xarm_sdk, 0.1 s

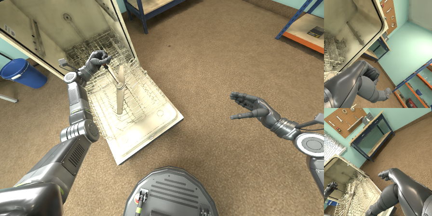R 561 -191 375, 10 97 -24, 98 -14 -15, 96, tips 15 -12 123, 21 106 124, 4 106 125, -13 107 122, -28 104 102. L 757 420 420, 40 -92 -4, -91 -40 -8, 4, tips 31 -14 123, 20 -32 80, 5 -33 80, -9 -30 82, -21 -33 83. Camera 329 19 799, 38 17 -91, 18 -98 -11
right.set_servo_cartesian([561.3, -190.6, 374.9, -147.6, -73.7, 50.4])
right.set_gripper_position(850)
right.move_thumb(15.0, -12.0, 123.1)
right.move_index(21.1, 105.7, 124.2)
right.move_middle(4.0, 106.2, 125.3)
right.move_ring(-12.5, 106.7, 121.6)
right.move_little(-28.1, 104.4, 102.2)
left.set_servo_cartesian([756.9, 419.7, 419.7, -116.3, -84.7, -130.2])
left.set_gripper_position(36)
left.move_thumb(31.3, -13.7, 122.7)
left.move_index(19.9, -32.2, 80.2)
left.move_middle(5.5, -33.4, 79.9)
left.move_ring(-9.4, -30.2, 82.5)
left.move_little(-20.6, -32.6, 83.0)

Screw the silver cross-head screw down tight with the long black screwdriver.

right.set_servo_cartesian([561.2, -190.7, 374.7, -147.4, -73.8, 50.2])
right.move_thumb(14.9, -11.9, 123.1)
right.move_index(21.1, 105.6, 124.3)
right.move_middle(3.9, 106.2, 125.3)
right.move_ring(-12.6, 106.7, 121.6)
right.move_little(-28.2, 104.3, 102.2)
left.set_servo_cartesian([772.1, 428.4, 421.9, -117.5, -84.8, -113.5])
left.set_gripper_position(37)
left.move_thumb(30.9, -13.5, 122.4)
left.move_index(19.8, -32.2, 80.3)
left.move_middle(5.5, -33.3, 79.8)
left.move_ring(-9.4, -30.2, 82.3)
left.move_little(-19.6, -33.0, 83.1)
